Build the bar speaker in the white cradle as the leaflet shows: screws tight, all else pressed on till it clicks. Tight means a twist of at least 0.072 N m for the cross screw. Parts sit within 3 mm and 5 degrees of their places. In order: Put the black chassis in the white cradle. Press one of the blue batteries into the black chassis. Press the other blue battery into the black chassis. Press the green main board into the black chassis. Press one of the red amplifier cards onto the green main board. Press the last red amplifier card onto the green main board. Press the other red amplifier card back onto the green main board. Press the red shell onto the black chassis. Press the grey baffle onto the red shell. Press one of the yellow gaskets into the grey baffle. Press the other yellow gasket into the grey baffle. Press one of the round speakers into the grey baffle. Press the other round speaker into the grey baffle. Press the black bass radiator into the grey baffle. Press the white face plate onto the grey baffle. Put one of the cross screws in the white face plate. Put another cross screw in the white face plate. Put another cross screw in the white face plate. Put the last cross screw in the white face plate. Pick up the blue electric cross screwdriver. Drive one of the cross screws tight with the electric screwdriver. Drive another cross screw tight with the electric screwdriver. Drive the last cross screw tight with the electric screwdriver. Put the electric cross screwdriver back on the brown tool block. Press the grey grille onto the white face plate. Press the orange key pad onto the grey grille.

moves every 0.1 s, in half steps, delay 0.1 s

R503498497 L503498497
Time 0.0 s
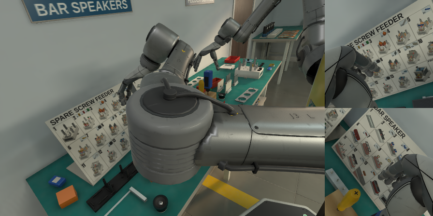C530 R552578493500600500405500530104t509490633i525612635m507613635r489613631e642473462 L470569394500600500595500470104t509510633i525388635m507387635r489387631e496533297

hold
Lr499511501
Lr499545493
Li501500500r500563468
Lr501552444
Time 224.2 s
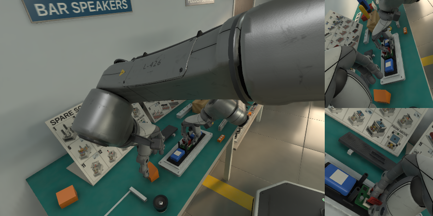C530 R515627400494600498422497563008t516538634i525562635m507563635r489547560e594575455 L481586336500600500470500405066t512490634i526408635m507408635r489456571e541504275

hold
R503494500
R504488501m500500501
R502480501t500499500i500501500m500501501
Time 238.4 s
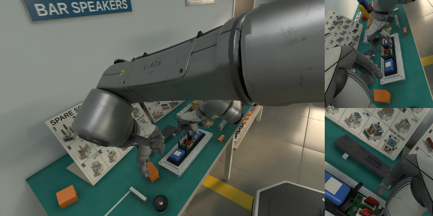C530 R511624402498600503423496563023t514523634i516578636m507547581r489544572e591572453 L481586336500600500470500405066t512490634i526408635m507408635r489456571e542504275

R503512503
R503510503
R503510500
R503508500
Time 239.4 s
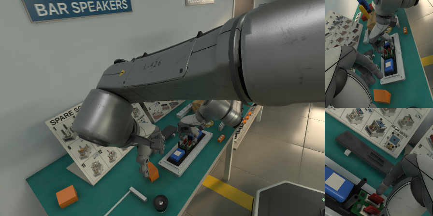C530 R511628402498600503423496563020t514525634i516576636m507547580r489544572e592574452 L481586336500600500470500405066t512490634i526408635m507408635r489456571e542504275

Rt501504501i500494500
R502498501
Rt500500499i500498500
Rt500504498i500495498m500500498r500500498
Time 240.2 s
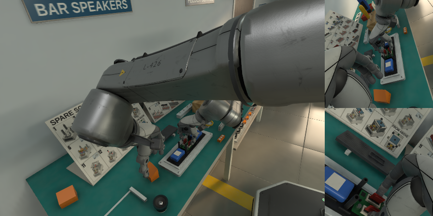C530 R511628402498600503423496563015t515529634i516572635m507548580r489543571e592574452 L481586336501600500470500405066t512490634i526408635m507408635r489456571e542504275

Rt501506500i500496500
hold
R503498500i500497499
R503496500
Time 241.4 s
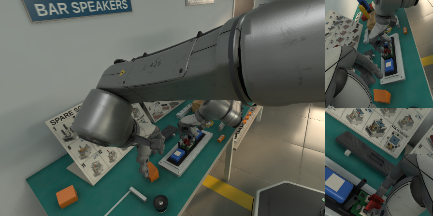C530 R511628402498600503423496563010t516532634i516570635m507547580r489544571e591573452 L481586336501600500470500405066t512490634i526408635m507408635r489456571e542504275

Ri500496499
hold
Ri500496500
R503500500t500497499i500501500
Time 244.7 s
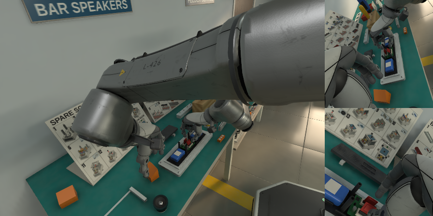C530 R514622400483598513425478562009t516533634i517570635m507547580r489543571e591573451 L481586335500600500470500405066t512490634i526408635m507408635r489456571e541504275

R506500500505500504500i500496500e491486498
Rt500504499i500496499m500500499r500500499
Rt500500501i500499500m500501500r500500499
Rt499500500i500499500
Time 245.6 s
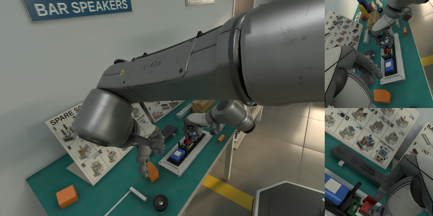C530 R514622400482597515425476561001t516538634i517564635m507547580r489544571e590571452 L481586336500600500470500405066t512490634i526408635m507408635r489456571e542504275

Rt500505499i500496499m500500499r500500499
Rt501512496i502489496m500500497r500501498
Rt499498501i499503501m500500501r500500501
Rt499493502
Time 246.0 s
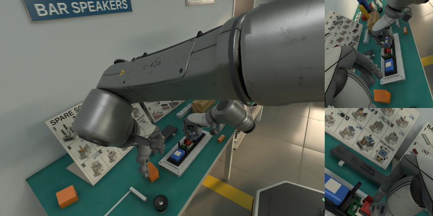C530 R514622400482597515425476561000t518545632i518557633m507547578r489544569e590571452 L481586336500600500470500405066t512490634i526408635m507408635r489456571e542504275

Rm500500502
hold
Rt500499500
hold
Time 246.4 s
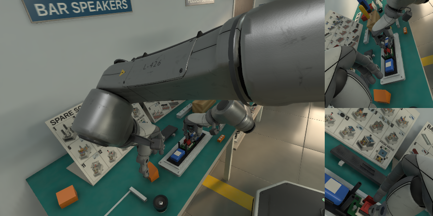C530 R514622400482597515425476561001t516538634i517562635m507547580r489543572e590571452 L481586336500600500470500405066t512490634i526408635m507408635r489456571e542504275

hold
R503500500
R502504501
R502506501
R503506503
R503506503
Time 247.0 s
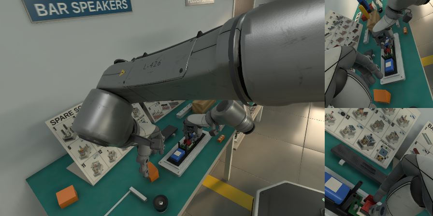C530 R514624400482597515425476561001t516538634i517562635m507547580r489543572e591572451 L481586336500600500470500405066t512490634i526408635m507408635r489456571e542504275

R500506503
R502506501
R503504500
hold
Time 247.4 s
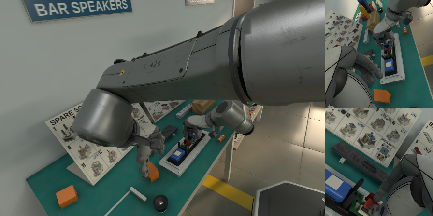C530 R514626400482597515425476562001t516538634i517563635m507547580r489543572e591573451 L481586336500600500470500405066t512490634i526408635m507408635r489456571e542504275

hold
hold
R506498500i500501501
R507498498e494490498
R505496497e490484499
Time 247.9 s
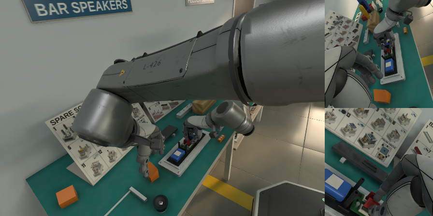C530 R514625400481597515425476561002t516538634i517565636m507547580r489543572e591572451 L481586336500600500470500405066t512490634i526408635m507408635r489456571e541504275

R505496497i500499500e490484499
Re493486499
R506496500
R507498498i500499499
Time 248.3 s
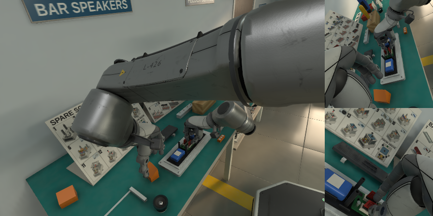C530 R515625399481597515425476561001t516538634i517564636m507547580r489543572e589569452 L481586335500600500470500405066t512490634i526408635m507408635r489456571e542504275

R507498498
hold
Ri500501500
R503498500
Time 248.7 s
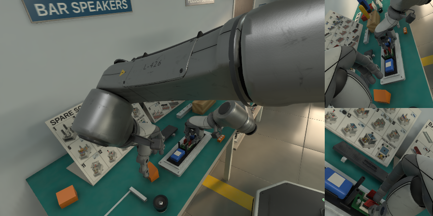C530 R515625399482597515425476561001t516538634i517562635m507547580r489543572e589569451 L481586335500600500470500405066t512490634i526408635m507408635r489456571e542504275

hold
hold
R504492501
R504486501
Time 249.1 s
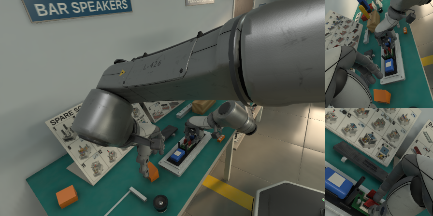C530 R515624399482597515425476561001t516538634i517563635m507547580r489543572e589569451 L481586336501600500470500405066t512490634i526408635m507408635r489456571e542504275

R500482503
R497482503498500499500
R496488505495500496500
R498494506494500492500
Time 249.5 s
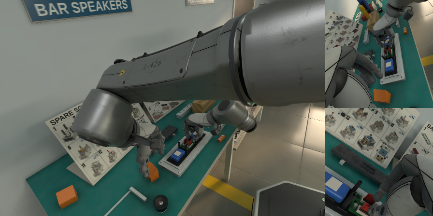C530 R515622399483598514424478562001t516538634i517563635m507547580r489543572e589568452 L481586335500600500470500405066t512490634i526408635m507408635r489456571e542504275

R498498506494500492500
R495496506492500493500
R495498506492500493500e497490503
R498498506494500492500
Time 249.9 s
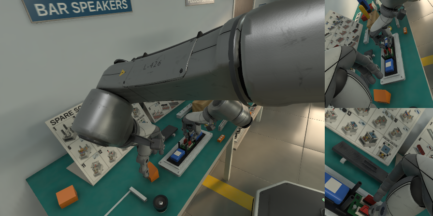C530 R513622400489599509423486563001t516538634i517563635m507547580r489543572e589567454 L481586336500600500470500405066t512490634i526408635m507408635r489456571e542504275

R498496506495500493500
R495498506494500495500
R495498506492500493500
R496498507494500492500
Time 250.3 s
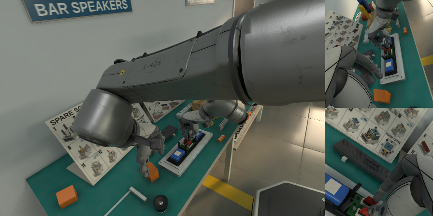C530 R512622401495600504423493563001t516538634i517563635m507547580r489543572e588566454 L481586336500600500470500405066t512490634i526408635m507408635r489456571e541504275

R498500506
R500504503497500497500
hold
hold
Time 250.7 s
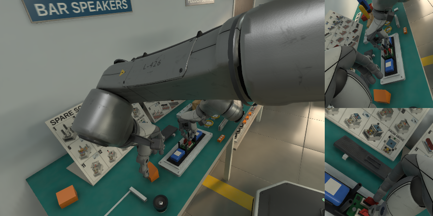C530 R512623402498600502423497563001t516538634i517563635m507547580r489543572e589566455 L481586336500600500470500405066t512490634i526408635m507408635r489456571e542504275

hold
R502500501
R502504501
R503504500
R503504500
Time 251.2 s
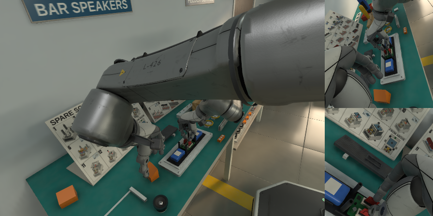C530 R511624402498600502423497563001t517538634i517563635m507547580r489543572e589567454 L481586336500600500470500405066t512490634i526408635m507408635r489456571e542504275

R504506501
R504506501
R503508500
R503510500t500499501
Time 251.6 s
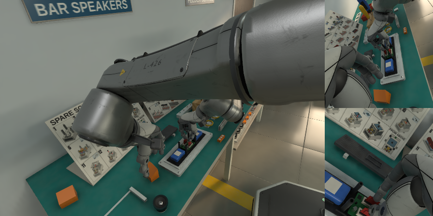C530 R512624402497600502423496563000t517539634i517563635m507547580r489543572e589567454 L481586336500600500470500405066t512490634i526408635m507408635r489456571e541504275

R503512500
R503514500t500498501
hold
Ri500501501
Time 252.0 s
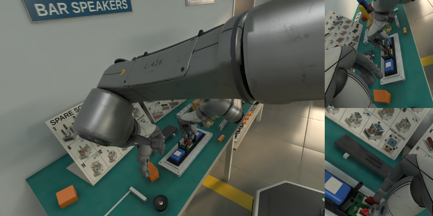C530 R512624401497600502423496563000t517539634i517563635m507547580r489543572e589567454 L481586336500600500470500405066t512490634i526408635m507408635r489456571e541504275

hold
Ri499501501
Rt499498501
hold
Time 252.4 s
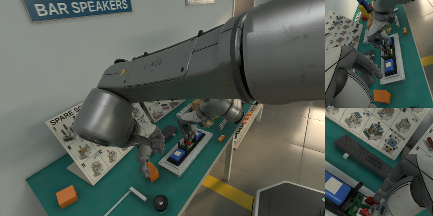C530 R511624402497600502423496563000t517539634i517562636m507547580r489543572e589567454 L481586336500600500470500405066t512490634i526408635m507408635r489456571e541504275

hold
R504512501t499497500i499502500
R502510501
R502506501
R504500501i499503501
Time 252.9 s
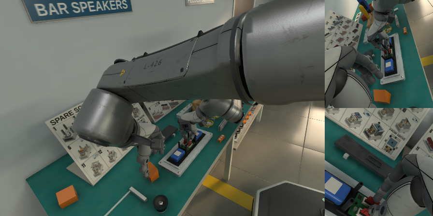C530 R511624402497600502423497563001t516538634i517562635m507547580r489543572e589567454 L481586335500600500470500405066t512490634i526408635m507408635r489456571e541504275

R504496501
R503494500
R503492500
R503490500t500501500i500499499
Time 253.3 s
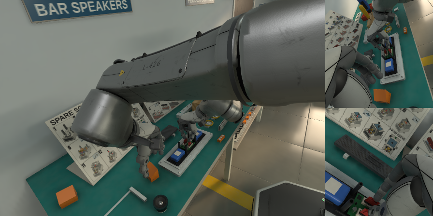C530 R511624402498600502423497563004t516536634i517564636m507547580r489543572e589567454 L481586336501600500470500405066t512490634i526408635m507408635r489456571e542504275

hold
Rt500502500
hold
hold
Rt499496500i499504500
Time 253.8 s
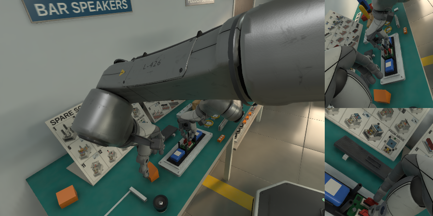C530 R511623402498600502423497563001t516538635i517563635m507547580r489543572e589567454 L481586336500600500470500405066t512490634i526408635m507408635r489456571e542504275

Rt499493499i499508500
hold
Rt499496500
hold
